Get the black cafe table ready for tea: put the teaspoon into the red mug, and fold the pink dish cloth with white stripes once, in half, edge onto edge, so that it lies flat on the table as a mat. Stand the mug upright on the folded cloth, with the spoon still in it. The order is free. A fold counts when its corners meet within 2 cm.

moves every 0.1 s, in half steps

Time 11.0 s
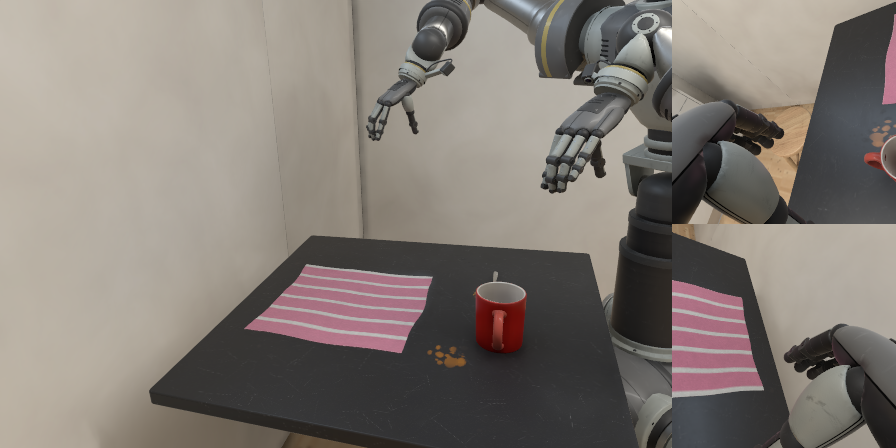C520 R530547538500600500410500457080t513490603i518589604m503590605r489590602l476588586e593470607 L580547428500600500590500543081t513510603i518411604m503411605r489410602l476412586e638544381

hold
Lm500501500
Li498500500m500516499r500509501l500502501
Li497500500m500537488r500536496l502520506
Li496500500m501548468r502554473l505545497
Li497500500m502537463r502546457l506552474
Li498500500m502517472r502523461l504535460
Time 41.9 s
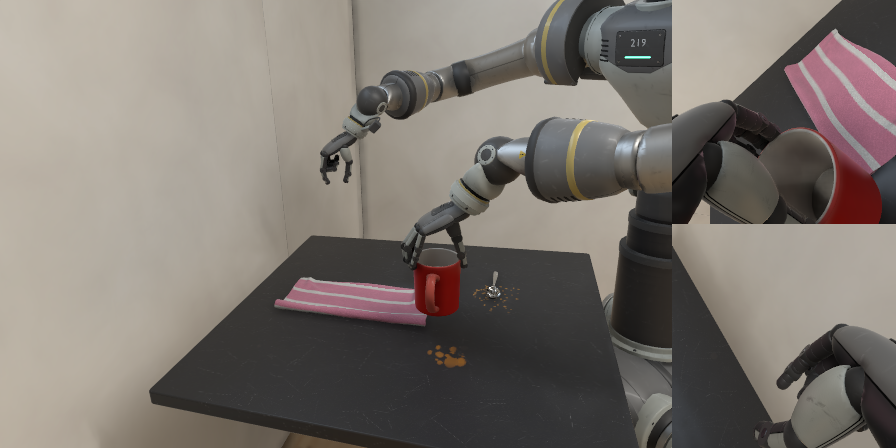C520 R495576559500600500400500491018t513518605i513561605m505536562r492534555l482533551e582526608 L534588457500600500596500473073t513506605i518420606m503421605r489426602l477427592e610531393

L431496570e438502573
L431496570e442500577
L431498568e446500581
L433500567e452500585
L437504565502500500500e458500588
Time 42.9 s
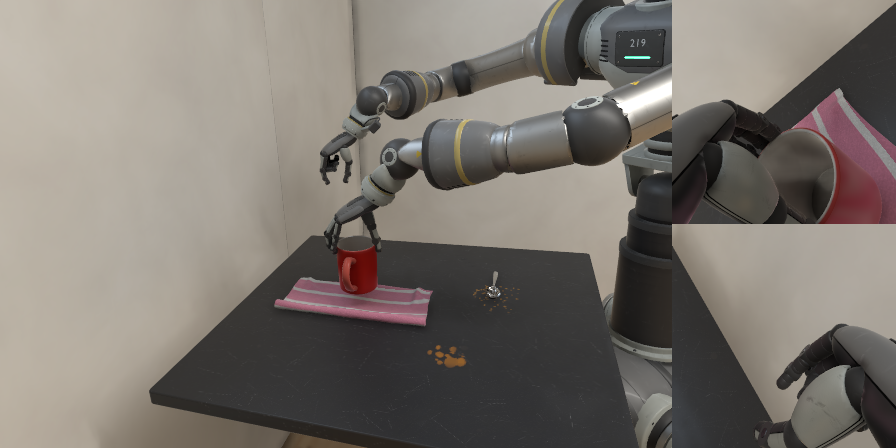C520 R495576559500600500400500491018t513518605i513561605m505536562r492534555l482533551e582526608 L502593488501600501596499473073t513506605i518420606m503421605r489426602l477427592e588533437

L489510513
hold
L500498498
hold
hold
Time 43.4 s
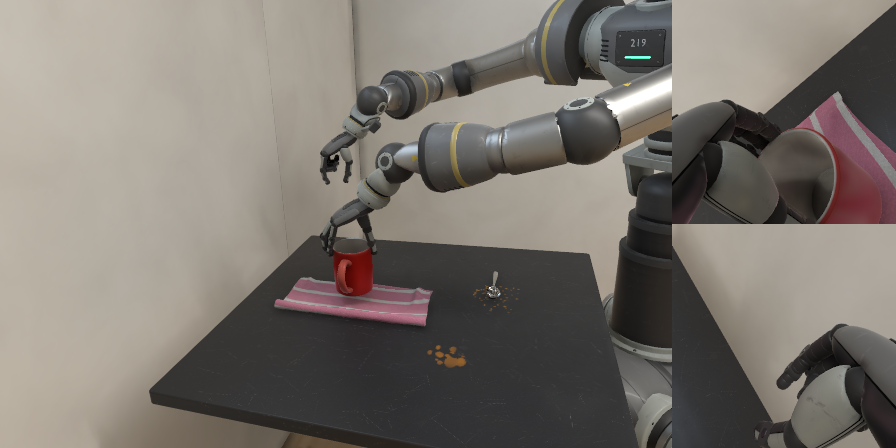C520 R495576559500600500400500491018t513518605i513561605m505536562r492534555l482533551e582526608 L501594490500600501596500473073t513506605i518420606m503421605r489426602l477427592e587534440

L500502500t498468501i499518500
L500506500
L498510500
L498514498
L500516498
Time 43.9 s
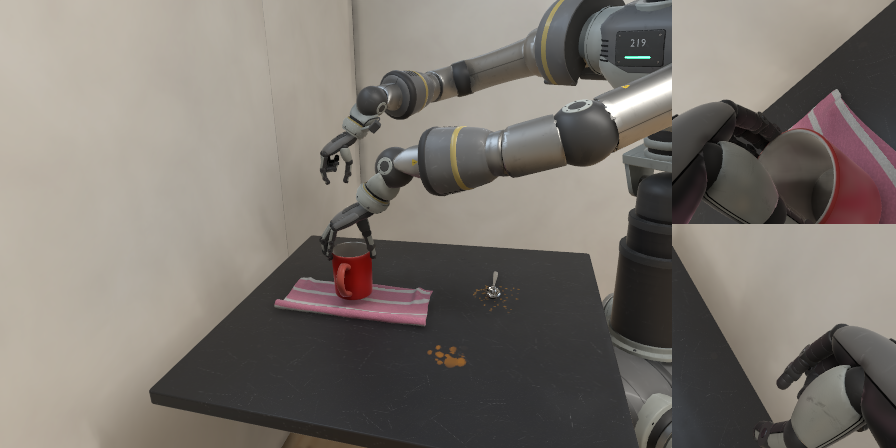C520 R495576559500600500400500491018t513518605i513561605m505536562r492534555l482533551e582526608 L500597490500600501596500473073t512506604i518421606m503421605r489426602l477427592e587535442

L500516498
L500512500
L500508500
hold
hold
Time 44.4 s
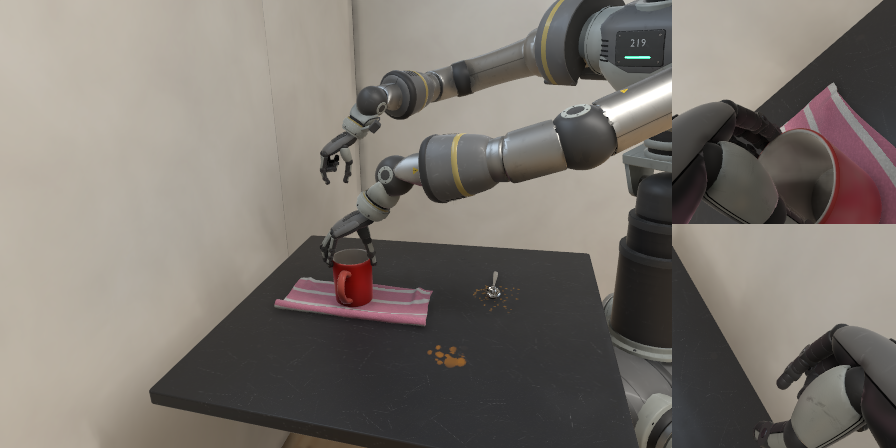C520 R495576559500600500400500491018t513518605i513561605m505536562r492534555l482533551e582526608 L500600489500600501596500473073t512506604i518421606m503421605r489426602l477427592e588537443

hold
L500500500t500484503i500509501m500508500r500502500l500499500
Lt501500500i500501500m500501500r500501500l500499500
Lt500500499i500499500m500499500r500499500
Lt500499500
Lt499499499i500499500m500499500r500498500l500499500
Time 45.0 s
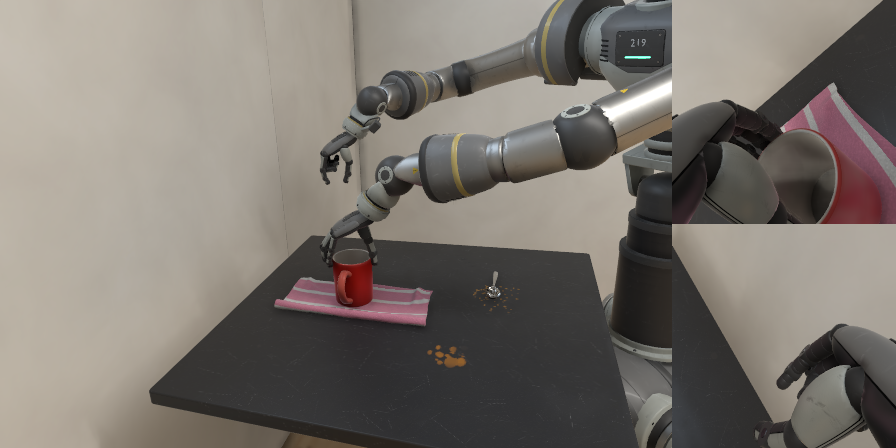C520 R495576559500600500400500491018t513518605i513561605m505536562r492534555l482533551e582526608 L500600489500600501596500473077t513508603i518419605m503420605r489425602l477426592e588537443

Lt499501499i500499500m500499500r500498500l500498499
Lt499505497i500495500m500494500r500494500l500495498
Lt498510495i500490497m500489499r500489500l500492497
Lt500509497i500490497m500488498r500487500l500488495
Lt501505498r500487498l499485492
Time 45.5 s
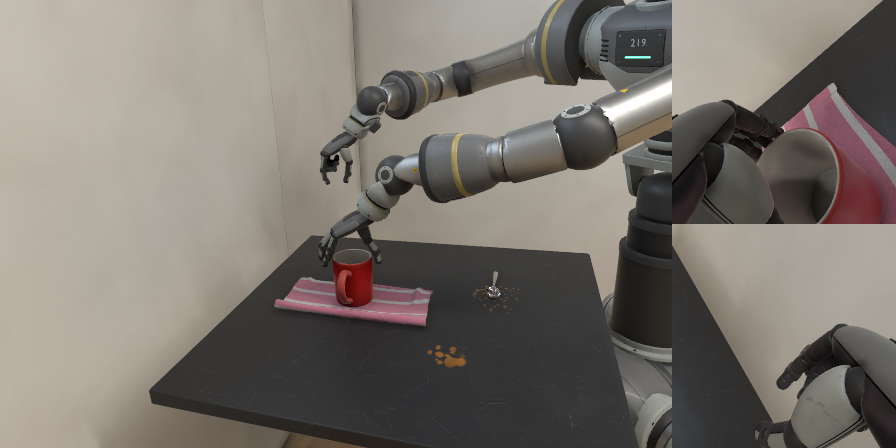C520 R495576559500600500400500491018t513518605i513561605m505536562r492534555l482533551e582526608 L500600489500600501596500473081t511517599i518411604m503409604r489412603l477417588e588537443

Lt502501500
Lt503499500r500495498
Lt502498501
Lt502498501l500498499
Lt500498502
L500494500t501499501l500498498
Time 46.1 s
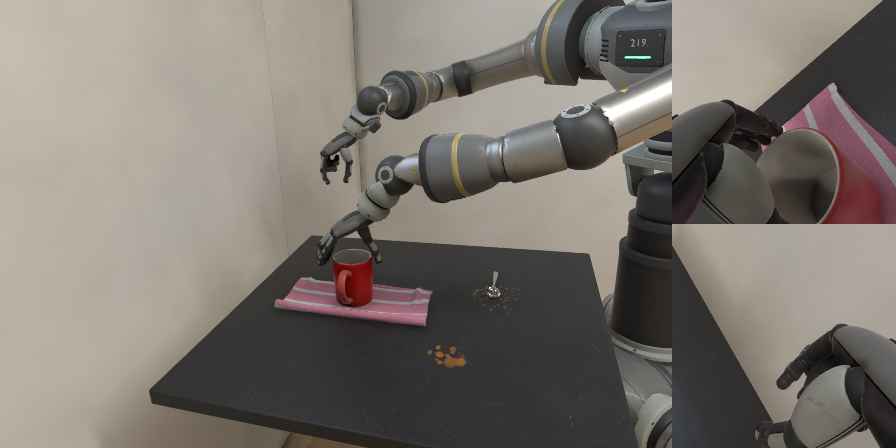C520 R495576559500600500400500491018t513518605i513561605m505536562r492534555l482533551e582526608 L500600489500600501596500473081t515516600i518409603m503407604r489406600l477410584e588537443

L500484500
L500468500t498499500
L500450500
L500448500l499498499
L500460500e493474484
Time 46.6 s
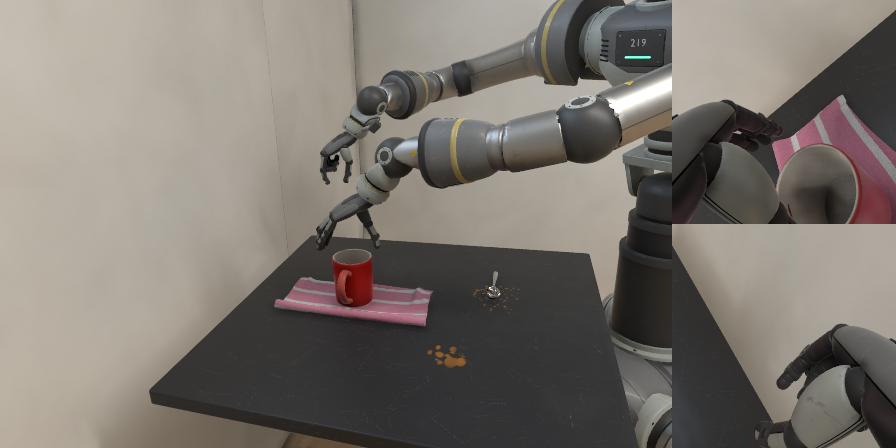C520 R495576559500600500400500491018t513518605i513561605m505536562r492534555l482533551e582526608 L500591490500600501596500473081t513514601i518409603m503407604r489406600l477411585e587533439

L500476500
Ll500498499
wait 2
Ll500499499
L500500500t500499501i500500499m501500500r500507501l500501500
Lt500498501i501501500m501502500r500533499l501517507
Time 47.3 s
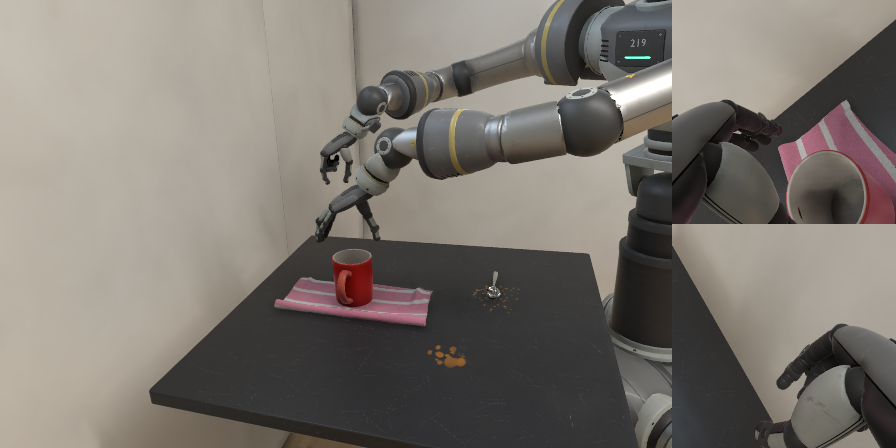C520 R495576559500600500400500491018t513518605i513561605m505536562r492534555l482533551e582526608 L500587490500600501596500473081t513514601i518409603m503407604r489407601l477410584e586530438

Lt500497502i502502501m502503501r502556478l504544500
Lr502550461l505555476
Lt500498501m501502501r503529460l504540459
Ll502515466
Lr500501492l500501485
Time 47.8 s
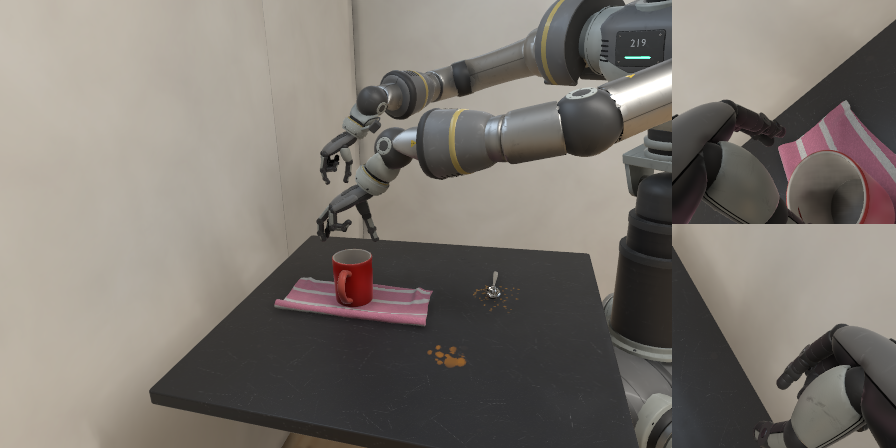C520 R495576559500600500400500491018t513518605i513561605m505536562r492534555l482533551e582526608 L500587490500600501596500473081t513511603i520411604m505410605r492467561l482468555e586530438

Lr500500495l500499495
L508500502t500492501i500503501m500505500
L520502503t500489501i500507501m500508500
L544506508498502498500t500488501i500510501m500511501
L571510512498502496500t500490500i500511500m500511500
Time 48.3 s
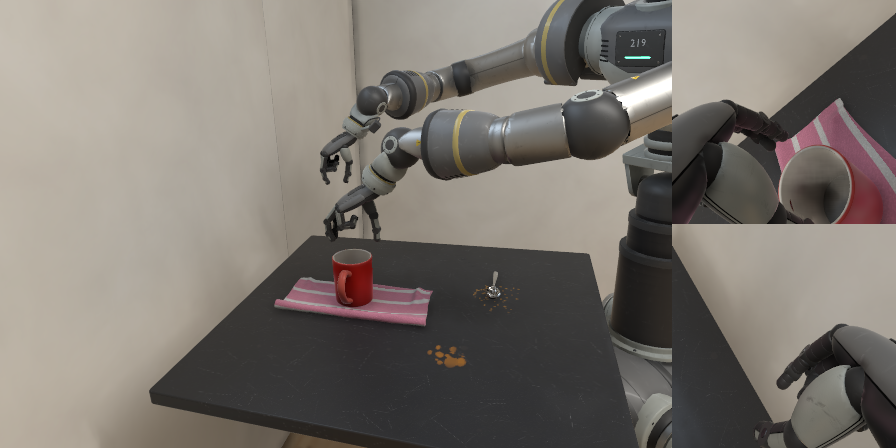C520 R495576559500600500400500491018t513518605i513561605m505536562r492534555l482533551e582526608 L505588490501600500596499472071t513501604i520418606m505417605r492467556l482467550e587531434

L589512518498500494500t500490500i500510499m500512500
L597514519498500494500t500489500i500510500m500512500e518512453
L599512519500500494500t500488500i500510500m500511500e518510459
L601512519500500494500t500488500i500511500m500511500e518514465
L601512519498502494500t500494500i500508500e517516473
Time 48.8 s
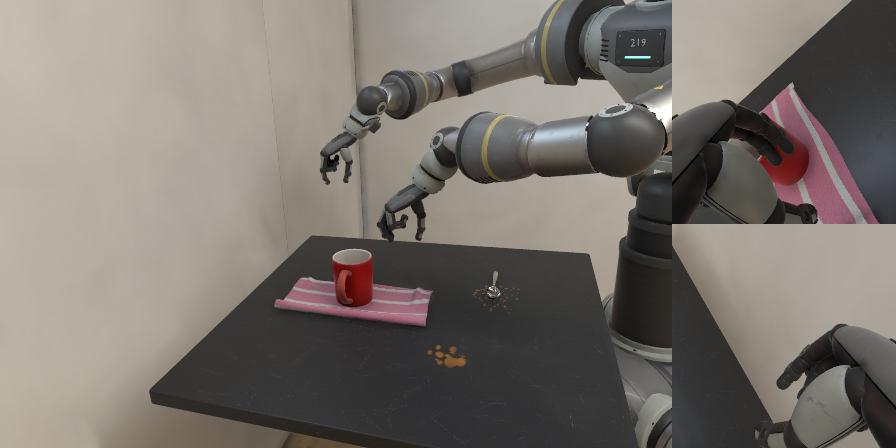C520 R495576559500600500400500491018t513518605i513561605m505536562r492534555l482533551e582526608 L531591495505600499596495472039t513485604i520434605m505435605r492467556l482467550e592535422

L601516519498502494500t501493499i500504500m500504499r500500499l501500499e515518479
L599514519498500494500t500502500m501500500l501500500e513518485
L601514519498500494500t500499500i500503500m501503500e514522491
L599512519498502494500t500494499i500504499m500503500e514522495
L595512519498502494500t501481495i499510498m499509498r500500498l500500498e512522499
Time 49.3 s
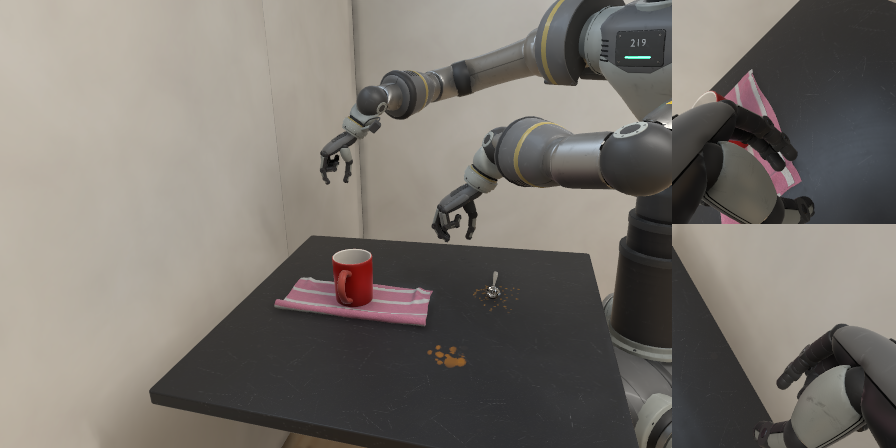C520 R495576559500600500400500491018t513518605i513561605m505536562r492534555l482533551e582526608 L558595500509600497595490471028t513481604i520440605m506440605r492467555l482467550e596540418

L579510516498500494500t500499500i500501500m500501500r500499500l500501500e508520504
L555508511t500495499i500503500m500503499r500499499l500500499e506514504
L530504506t499510502i501496501m500497501r500500501l500500501
L512502501t500506502m500498501
hold
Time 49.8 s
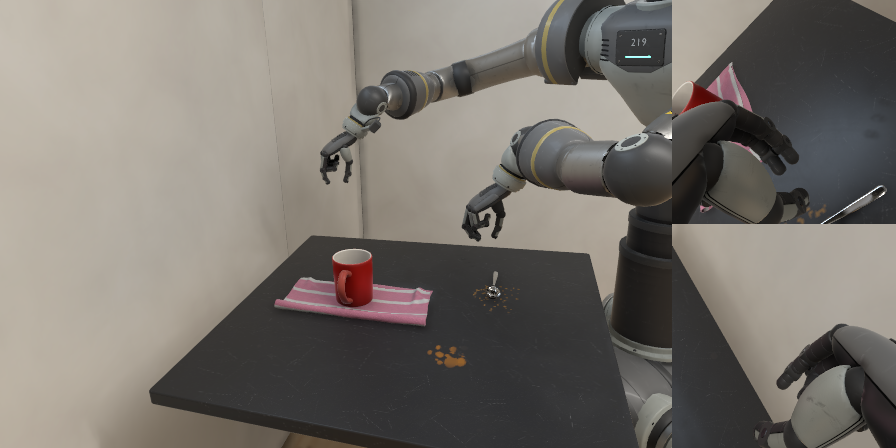C520 R495576559500600500400500491018t513518605i513561605m505536562r492534555l482533551e582526607 L571596503512599496595488471022t513477604i520442605m505443605r492466555l482467550e598544419

Lt500503501
hold
L502508498500502498500
L508524496500504498500
L515546489500506500500
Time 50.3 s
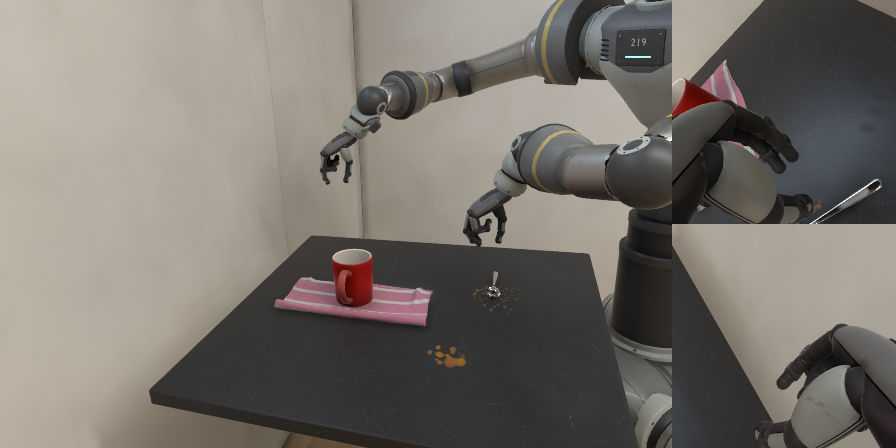C520 R495576559500600500400500491018t513518605i513561605m505536562r492534555l482533551e582526607 L572600502513599495594487470026t513480605i520441605m505442605r492467555l482467550e599545418

L521568485500508500500
L521576485500508500500e523530487
L515570489502506500500e520524493
L508554494502504500500
L504540498
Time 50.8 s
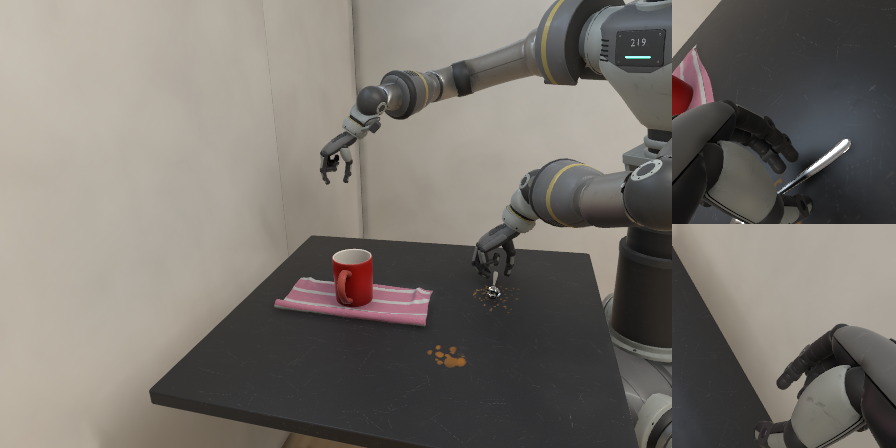C520 R495576559500600500400500491018t513518605i513561605m505536562r492534555l482533551e582526607 L576617499513599495592487464026t513480605i520441605m505442605r492467555l482467550e604552416

L500526500
L500512500
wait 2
L500502500i499500501
L500504500
L500506500
L500508498
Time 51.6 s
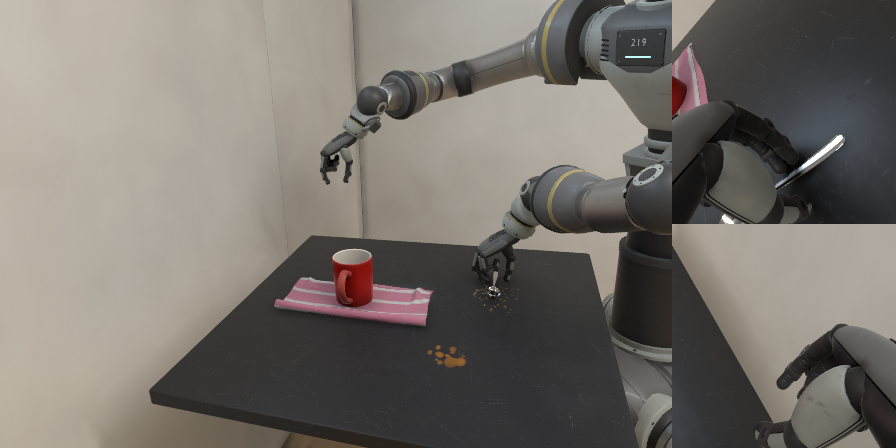C520 R495576559500600500400500491018t513518605i513561605m505536562r492534555l482533551e582526607 L576619500512599496592487464026t513480605i519443605m505442605r492467555l482467550e606553416

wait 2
Lt500497500i501501500m500501500
Lt500494500i501505500m500505500
hold
Lt500495500i500505500m500505500
Lt500495500i500506500m500505500
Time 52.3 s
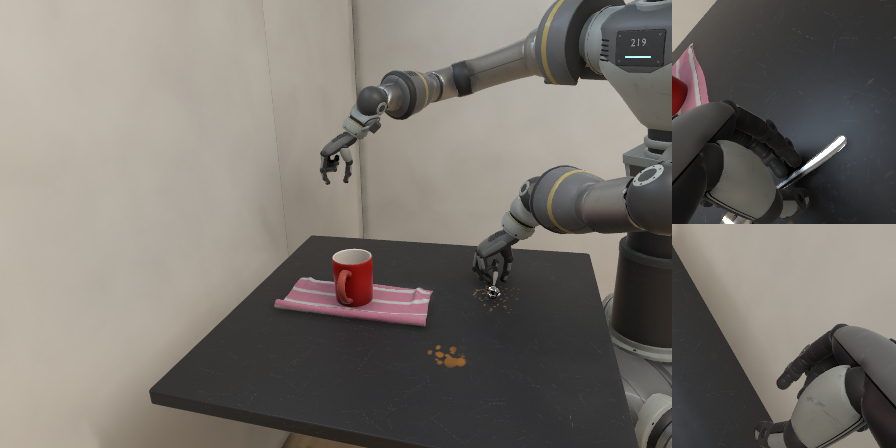C520 R495576559500600500400500491018t513518605i513561605m505536562r492534555l482533551e582527607 L576619500512599496593488464016t513475605i520446605m505447605r492467555l482467550e606553416

Lt500495500i500506500m500505500
Lt500495500i500506500m500505500
Lt500495500i499506500m500505500
Lt500495500i499506500m500505500
Lt500500499i500501500m500505500
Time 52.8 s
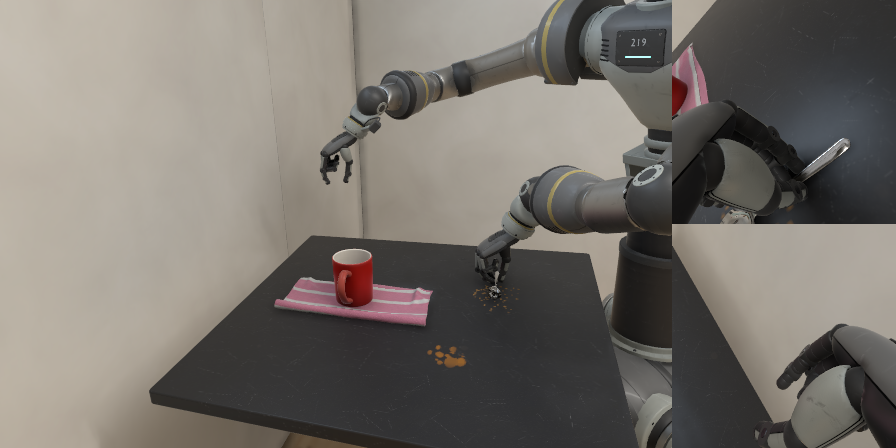C520 R495576559500600500400500491018t513518605i513561605m505536562r492534555l482533551e582526607 L576619500512599496593488464004t513470605i520453606m505453606r492467555l482467550e606553416

L504508498t500495498i499504498m500501499
Lt501488495i499507497m500504497r500499499l500500499
Lt502481493i498509496m499506496r500500497l500500498
L504508498t502479492i498510496m499507496l501500498
Lr500500498l501499498
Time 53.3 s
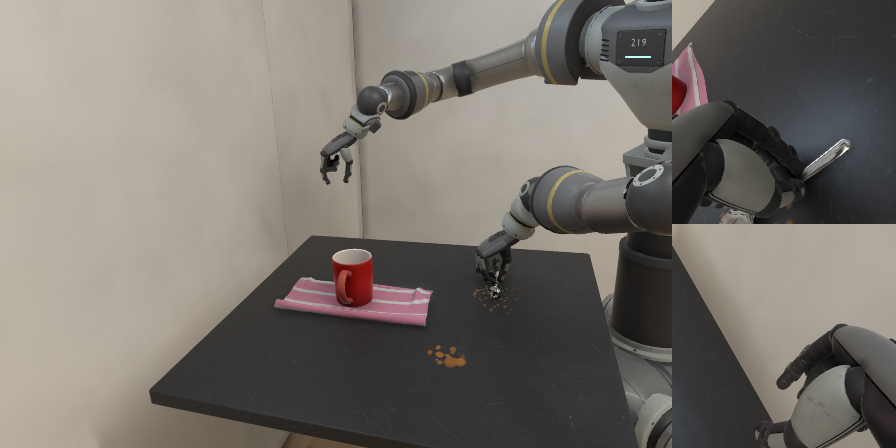C520 R495576559500600500400500491018t513518605i513561605m505536562r492534555l482533551e582526607 L576620500512599496593487464001t513468604i520454605m505455605r492466553l482467548e606554416

Lt502481493r500500498l501499498
Lm500507496r500500498
hold
Lr500500498l500500498
L500500500500500500500
L500494500
L502490500498500498500t501483493r500499498l500500498
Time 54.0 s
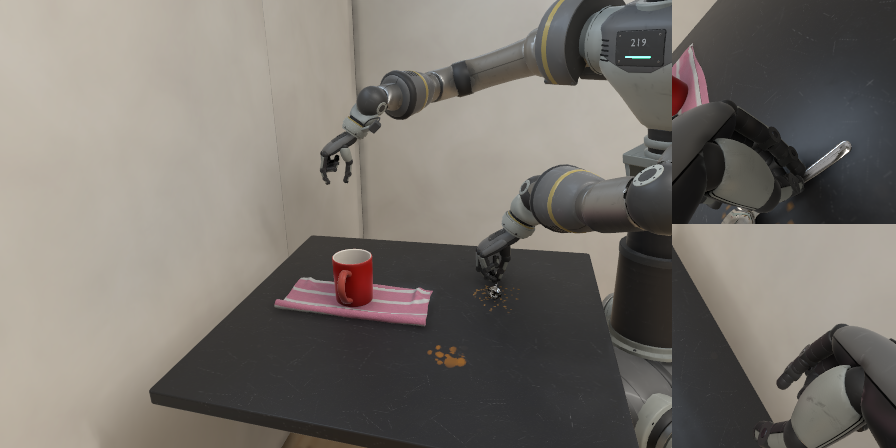C520 R495576559500600500400500491018t513518605i513561605m505536562r492534555l482533551e582526607 L576619500512599496593487464000t513463603i520457605m505456604r492466550l482466545e605553416

L502486498t501488495i498506498m500505498
L500480500t501487495l500499499
L500486500t502488494i498507497m500505498r500499499
hold
Ll500499499
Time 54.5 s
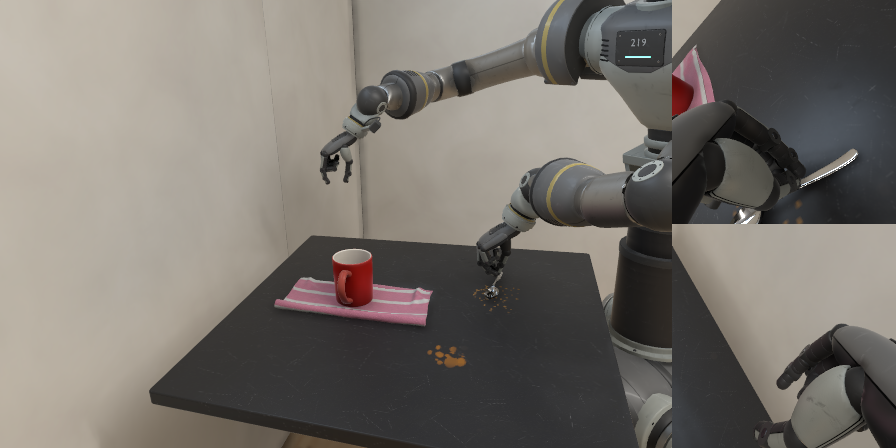C520 R495576559500600500400500491018t513518605i513561605m505536562r492534555l482533551e582526608 L576616499513599495592486464000t513461602i520457605m505458603r492465548l482465543e605552416

Lt502488495r499499499
hold
R500500500 L500500500t501489495i498506497
Lt501499499i500499500m500497500r500500501l500500501
L502500498500502500500t500514502i501488501m500486502r500501503l501502505
L504498498500504500500t499523501i500481501m500484501r500502507l501503506
L504498496500504500500t499521501m500483501l501502506
L504498496500506500500t500513501
